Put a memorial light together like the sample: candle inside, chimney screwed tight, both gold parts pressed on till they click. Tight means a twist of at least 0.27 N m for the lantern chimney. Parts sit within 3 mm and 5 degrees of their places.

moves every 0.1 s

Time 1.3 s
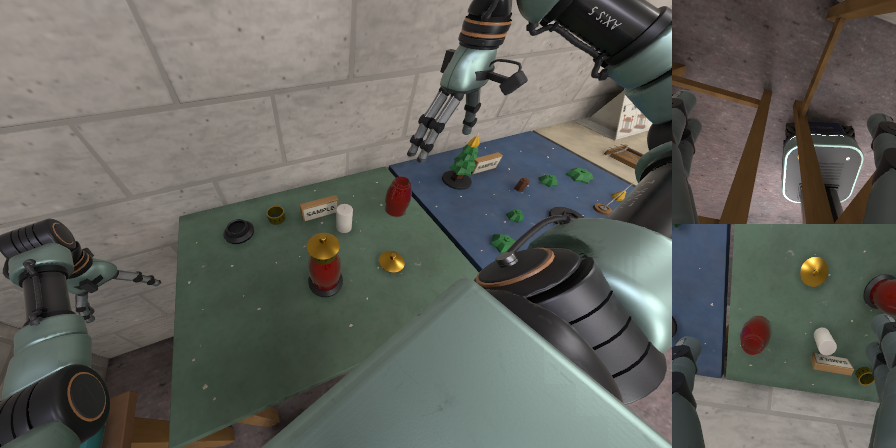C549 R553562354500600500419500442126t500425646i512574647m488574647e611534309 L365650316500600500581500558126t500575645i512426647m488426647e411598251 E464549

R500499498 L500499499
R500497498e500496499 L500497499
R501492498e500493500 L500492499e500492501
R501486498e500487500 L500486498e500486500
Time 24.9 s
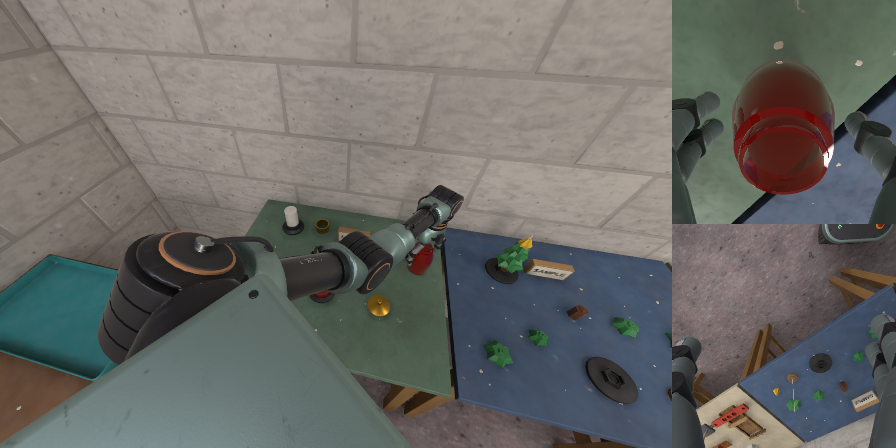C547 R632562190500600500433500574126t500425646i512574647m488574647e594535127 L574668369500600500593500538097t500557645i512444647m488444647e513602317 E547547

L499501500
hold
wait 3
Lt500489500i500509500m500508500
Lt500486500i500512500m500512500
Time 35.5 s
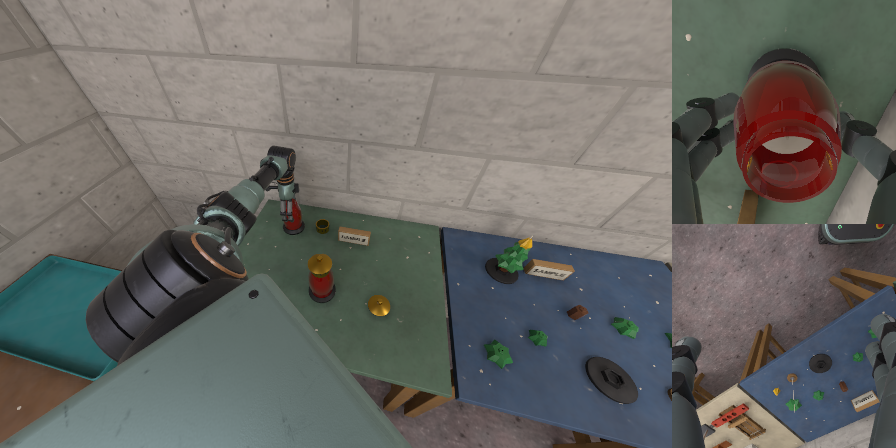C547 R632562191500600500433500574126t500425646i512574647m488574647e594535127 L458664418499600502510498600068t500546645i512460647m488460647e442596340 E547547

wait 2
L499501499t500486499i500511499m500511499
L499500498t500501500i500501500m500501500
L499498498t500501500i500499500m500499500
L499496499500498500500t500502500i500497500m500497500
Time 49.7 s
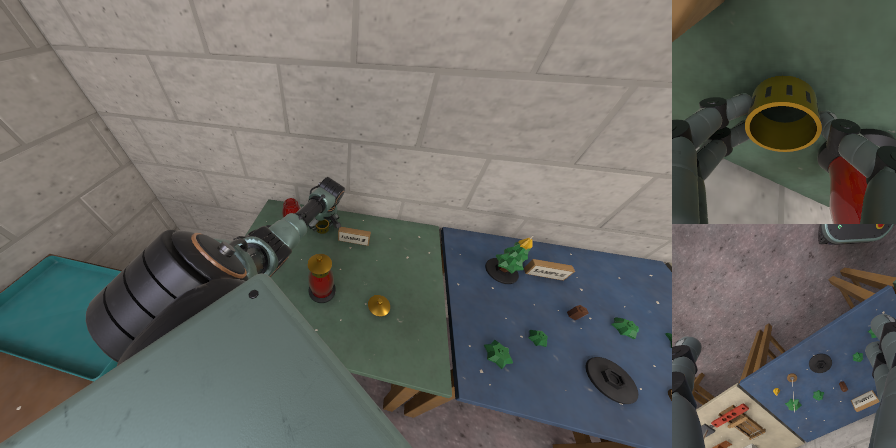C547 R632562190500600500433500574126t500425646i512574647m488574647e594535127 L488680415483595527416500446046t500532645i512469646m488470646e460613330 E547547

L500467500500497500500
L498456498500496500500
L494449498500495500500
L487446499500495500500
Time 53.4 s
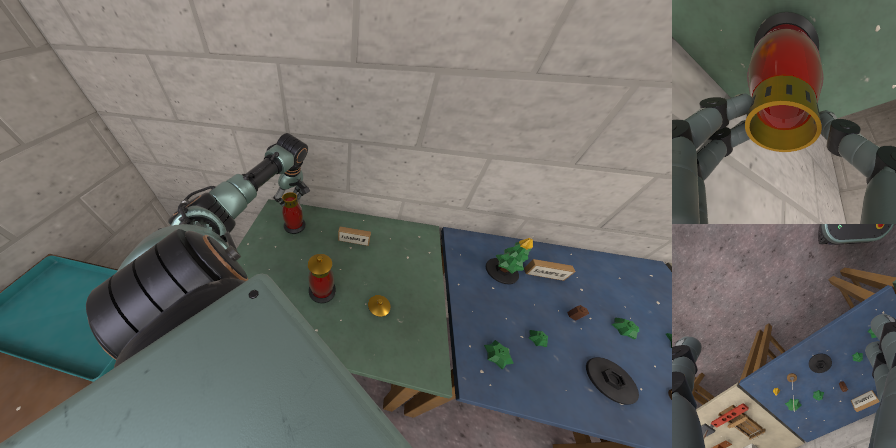C547 R632562190500600500433500574126t500425646i512574647m488574647e595535127 L459648418481596521429501430046t500532645i512469646m488470646e431594336 E547547

hold
hold
hold
hold
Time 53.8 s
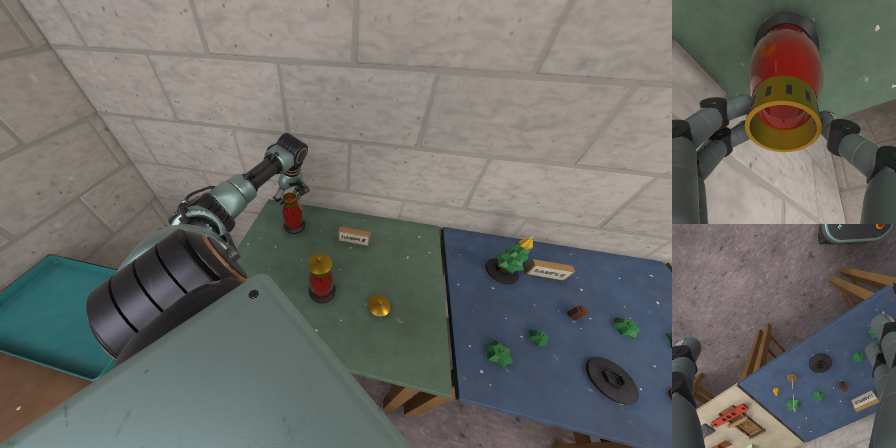C547 R632562190500600500433500574126t500425646i512574647m488574647e595535127 L459648418481596521429501430046t500532645i512469646m488470646e431594336 E547547

hold
hold
hold
L500499498
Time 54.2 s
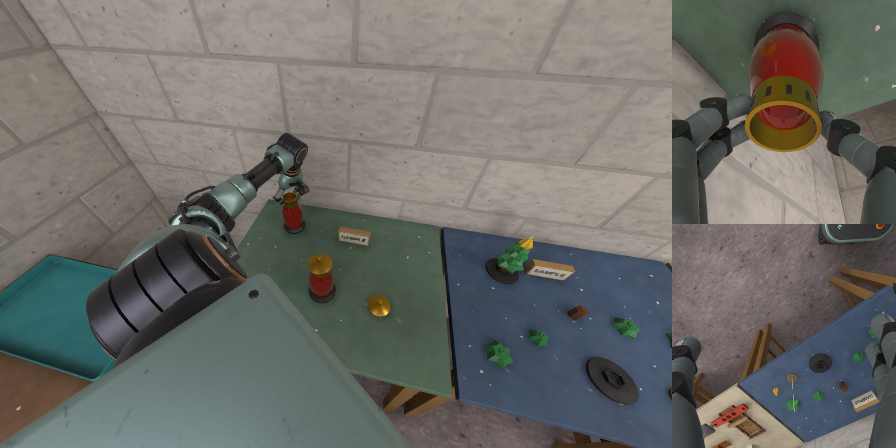C547 R632562190500600500433500574126t500425646i512574647m488574647e595535127 L459648418481596521429501430046t500532645i512469646m488470646e431594336 E547547

L500502498
L500502499
L500501499
hold
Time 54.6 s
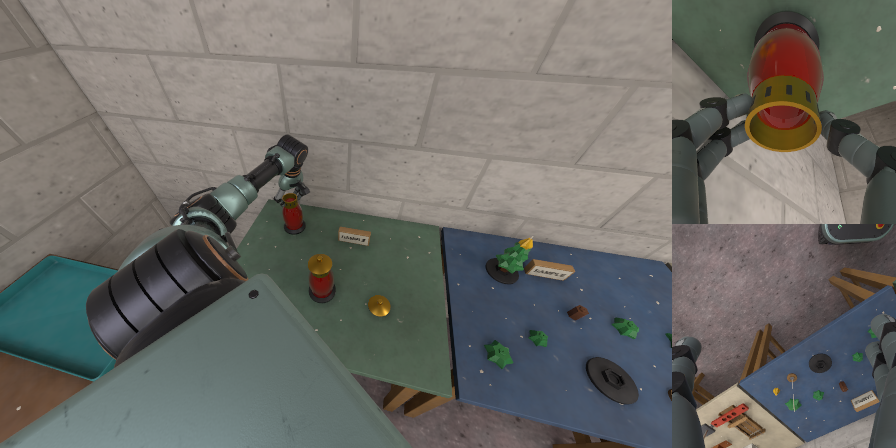C547 R632562190500600500433500574126t500425646i512574647m488574647e595535127 L459649418481596521429501430046t500532645i512469646m488470646e432595336 E547547

hold
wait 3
L501500498
hold
hold
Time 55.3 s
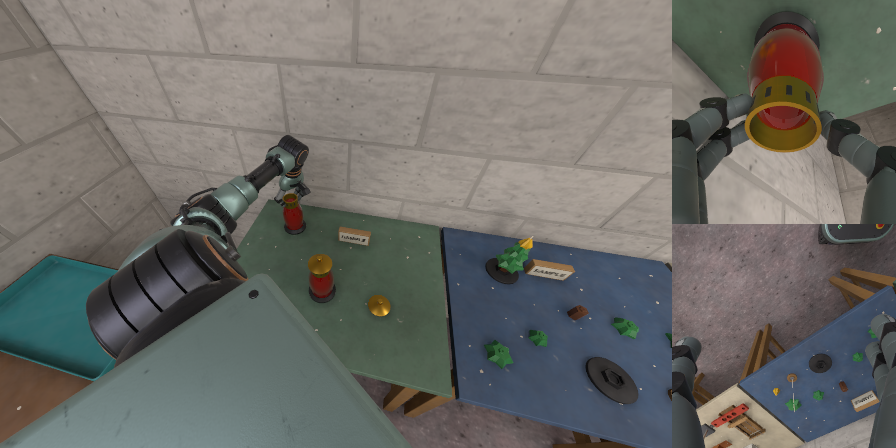C547 R632562191500600500433500574126t500425646i512574647m488574647e595535127 L460649418481596521429502430046t500532645i512469646m488470646e432595337 E547547

hold
L499499499t500487497i500511498m500511498
L499498499t500499500i500501500m500501500
L499497499t500501500i500499500m500499500
L499496499t500502500i500497500m500497500
L499492499500501500500t500503500i500496500m500497500
L501487498500502499500t500508500i500492500m500491500
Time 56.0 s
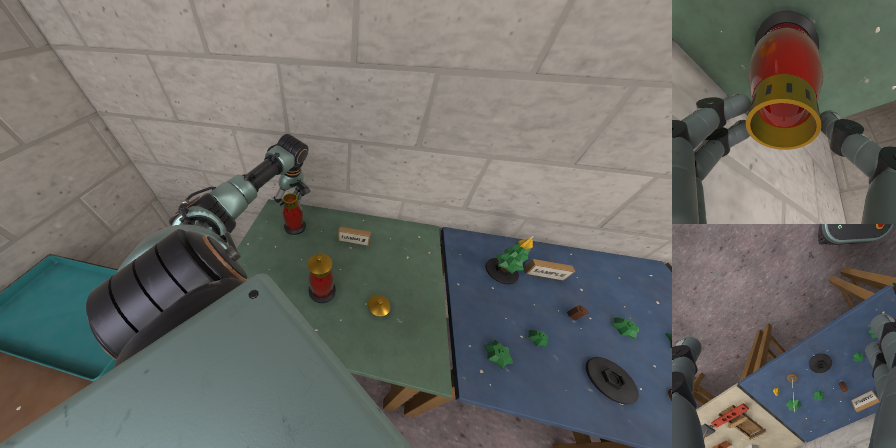C547 R632562190500600500433500574126t500425646i512574647m488574647e595535127 L460648418481596521429501430052t500535645i512466647m488467646e431594337 E547547

L508484493499504498500t500511500i500490500m500489500
L517485488499505497500t500508500
L529495482499506497500
L540504476498507497500
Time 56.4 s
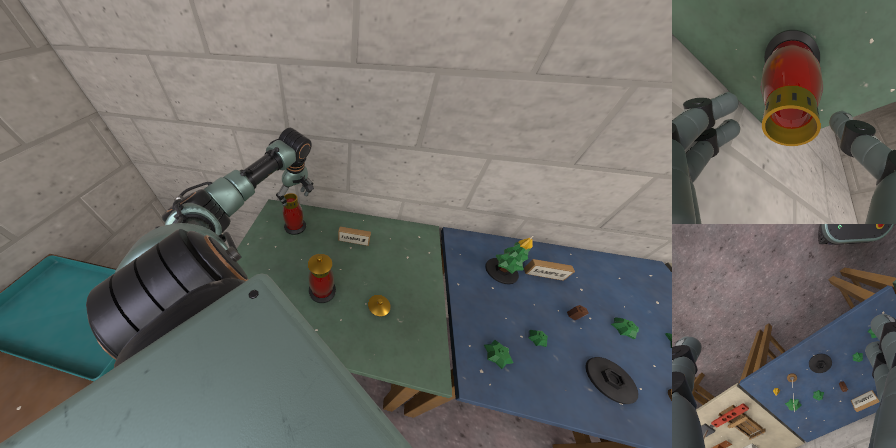C547 R632562191500600500433500574126t500425646i512574647m488574647e595535127 L465643415485597521425503434070t500545645i512457647m488457646e430593337 E547547

L546509473498507497500
L545509473498507497500
L544510473498507496500
L542510473498507496500
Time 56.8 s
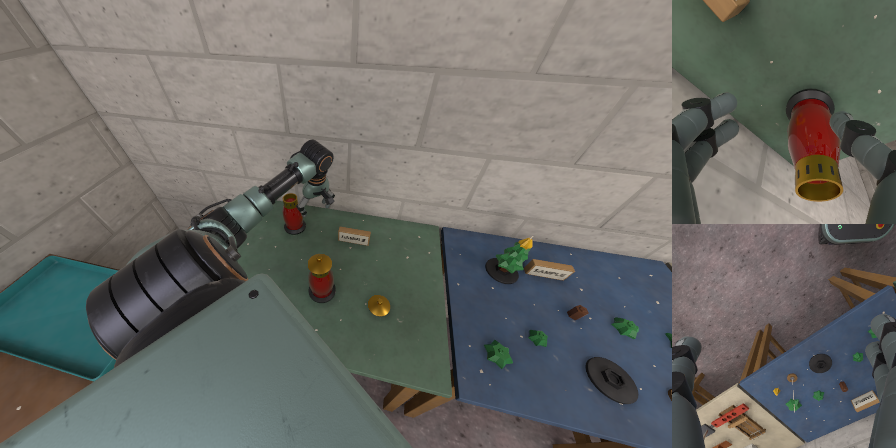C547 R632562190500600500433500574126t500425646i512574647m488574647e594535127 L486647402493598519418505443071t500545645i512456647m488456646e437603333 E547547

L542510471498507497500
L542510468498508497500
L540511465498508497500
L538511463497507497500
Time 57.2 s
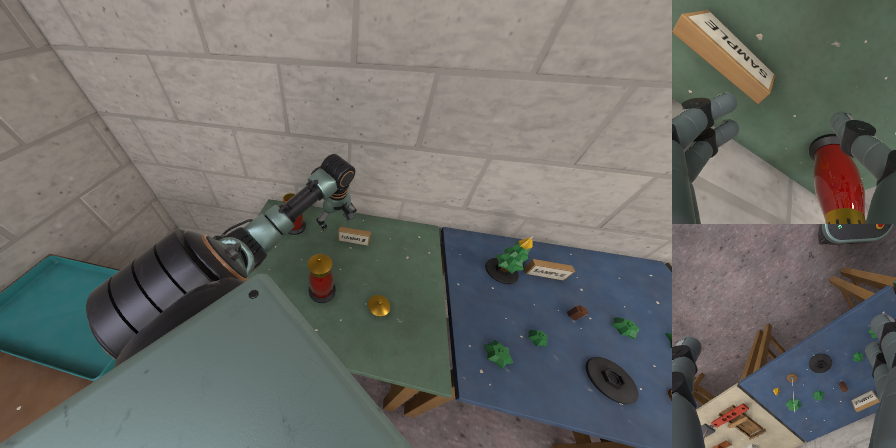C547 R632562190500600500433500574126t500425646i512574647m488574647e594535127 L504652390499599517412507452072t500545645i512456647m488456646e448613327 E547547

L535512459497507497500
L531512458497508497500
L527512455497508497500
L525511452497507497500
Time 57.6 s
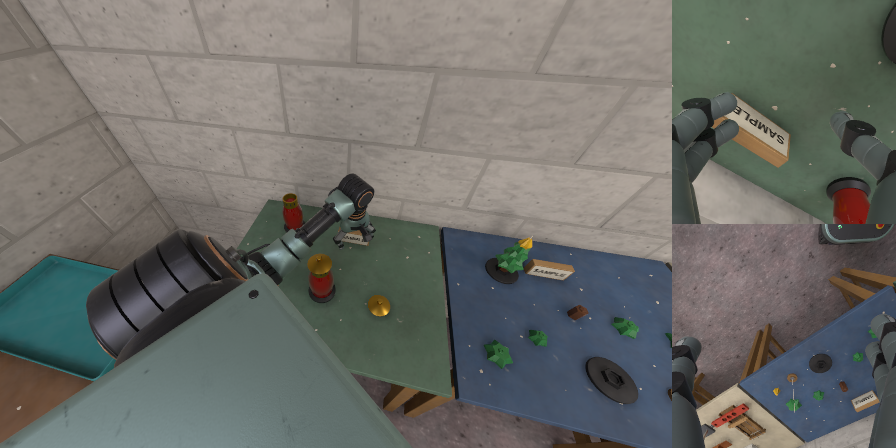C547 R632562190500600500433500574126t500425646i512574647m488574647e594535127 L516657374504599513408509461072t500545645i512456647m488456646e456623317 E547547

L522511452497507497500
L520511453497507497500
L519511453497507497500
L519511452497507498500
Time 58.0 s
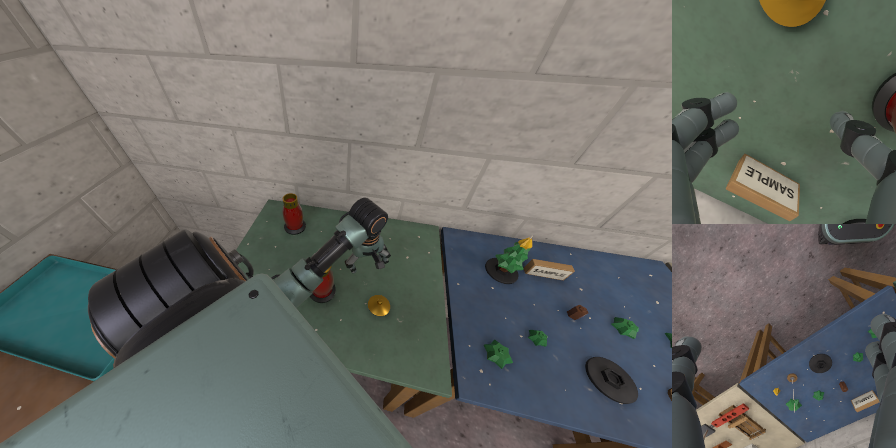C547 R632562191500600500433500574126t500425646i512574647m488574647e594535127 L527662352510599508405512471072t500545645i512456647m488456646e462631301 E547547

L518510454497507498500
L516509457498506498500
L511506470498504498500
L507504481499503499500
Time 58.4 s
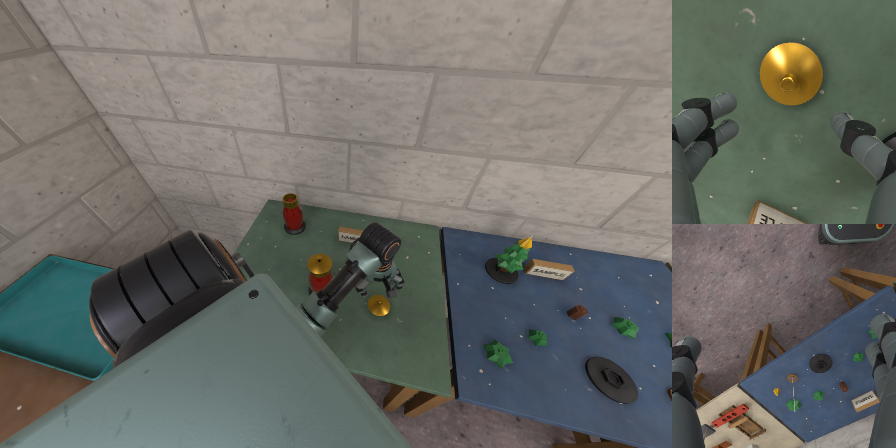C547 R632563191500600500433500574126t500425646i512574647m488574647e594535128 L533666335513599504403513479072t500545645i512456647m488456646e470635284 E547547

L503503489499502500500
L502502492
L501500495
hold
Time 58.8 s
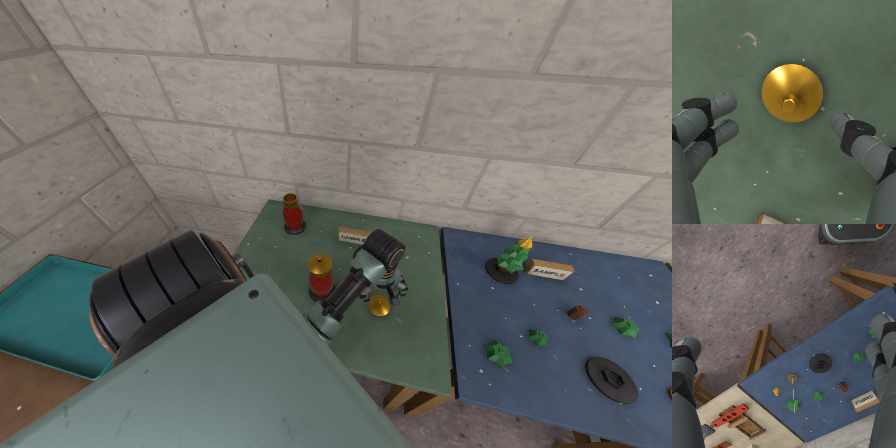C547 R632562191500600500433500574126t500425646i512574647m488574647e594534128 L535667331513599503403513480072t500545645i512456647m488456646e472635279 E547547

hold
hold
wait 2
L498500501
L497500502
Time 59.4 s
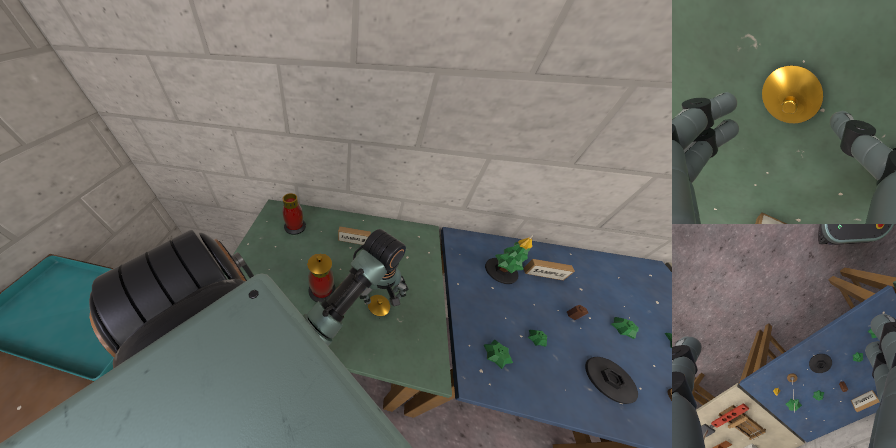C547 R632562191500600500433500574126t500425646i512574647m488574647e594535128 L535667331513599503403513480072t500545645i512456647m488456646e472635279 E547547

hold
hold
L499499500
hold
L499502501t500492500i500508500m500508500
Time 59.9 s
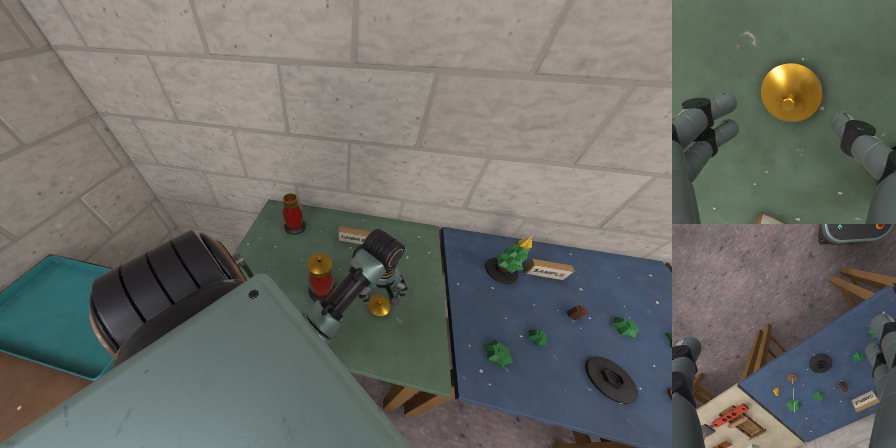C547 R632562191500600500433500574126t500425646i512574647m488574647e594535128 L535667332513599503403513480072t500545645i512456647m488456646e472635279 E547547

L498510502t500488500i500512500m500512500
L498516503t500488500i500512500m500512500
L498517502t500488500i500512500m500512500
L498516501500500499500t500495500i500503500m500504500
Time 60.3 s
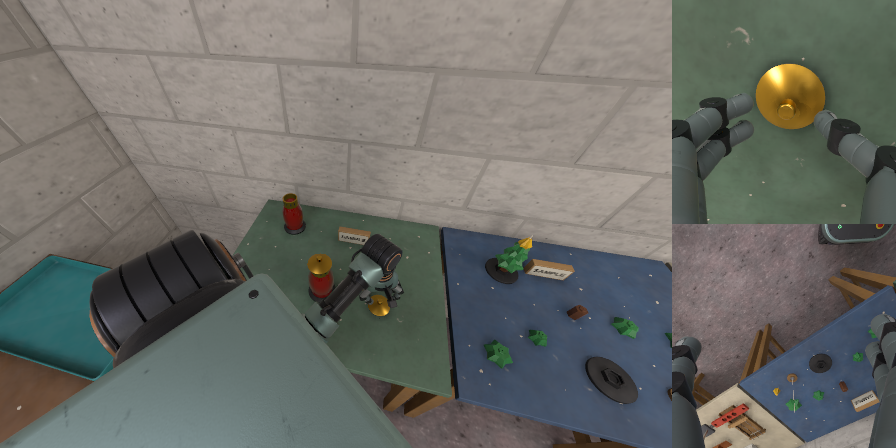C547 R632562191500600500433500574126t500425646i512574647m488574647e594535128 L535673332513599503403513480043t500531645i512470647m488470647e470635279 E547547

L499513500t500494499i500505499m500505499
L499509500t500498500i500503500m500502500
Lt500496500i500505500m500505500
Li500504500
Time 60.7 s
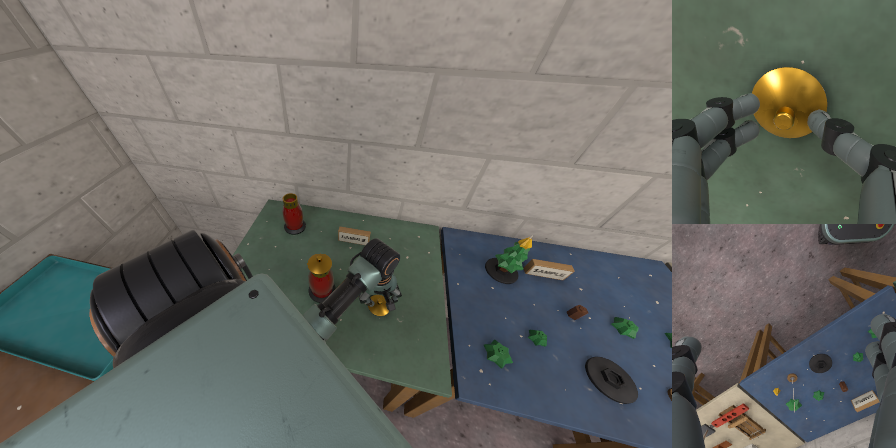C547 R632562191500600500433500574126t500425646i512574647m488574647e594535128 L534677332513599503403514480036t500527645i512474646m488474646e469635279 E547547

Lt500496499
Lt500486496i500510497m500510497
Lt500496500i500504500m500504500
Lt500498502i500503501m500503501
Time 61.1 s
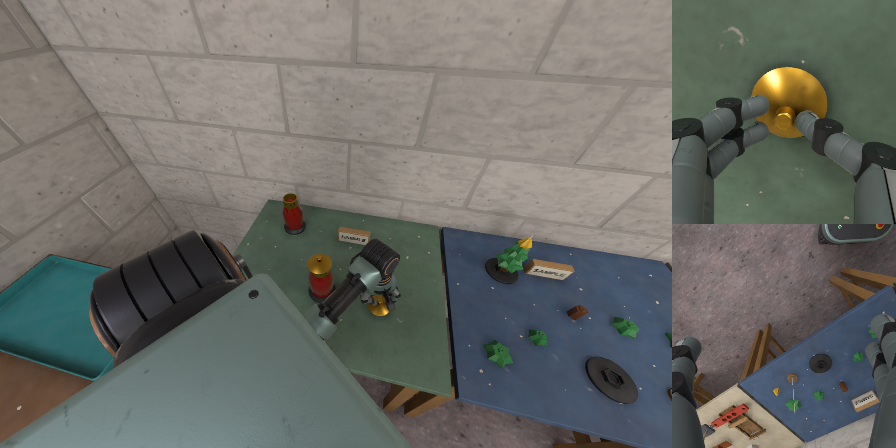C547 R632562191500600500433500574126t500425646i512574647m488574647e594535128 L534677332513599503403514480021t500518644i512480645m488480645e469635279 E547547

Lt500500503i500502502m500501502
Lt500497501i500503501m500503501
Lt500495500i500505500m500505500
Lt500494500i500506500m500506500
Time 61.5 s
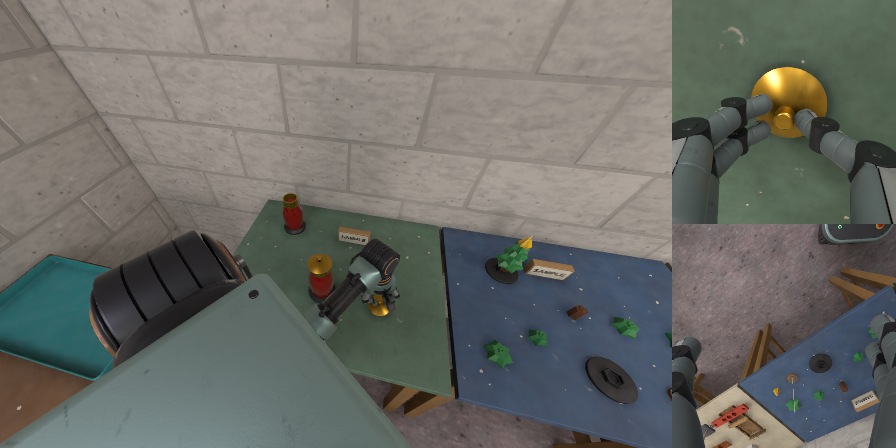C547 R632562191500600500433500574126t500425646i512574647m488574647e594535128 L534677332513599503403514480017t500517646i512483647m488482647e469635279 E547547

Lt500495500i500506500m500506500
Lt500494500i500506500m500505500
Lt500494500i500506500m500506500
Lt500499500i500501500m500506500
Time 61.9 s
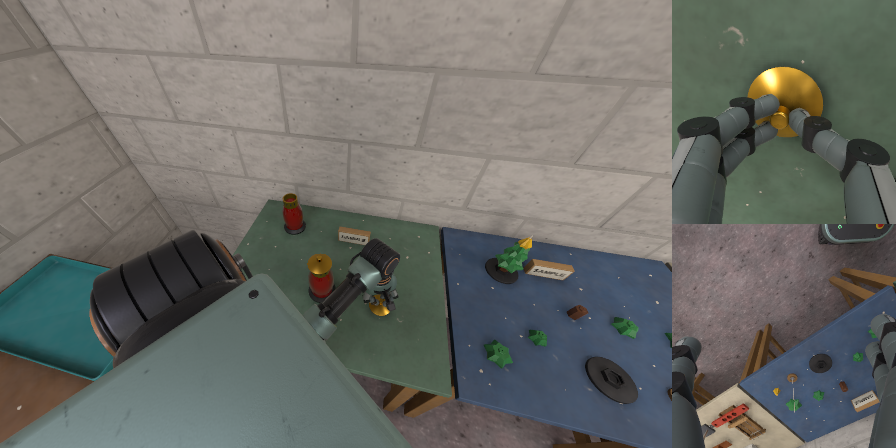C547 R632562191500600500433500574126t500425646i512574647m488574647e594535128 L534677332513599503403514480006t500512647i512488648m488488647e469635279 E547547

L499497500500501500500t500494497i500505498m500505498
L499493501500502500500t500488494i500509496m500508496
L497485504500504500500t500486493i500510495m500508495
L492477510500506500500t500488494i500509496m500507496
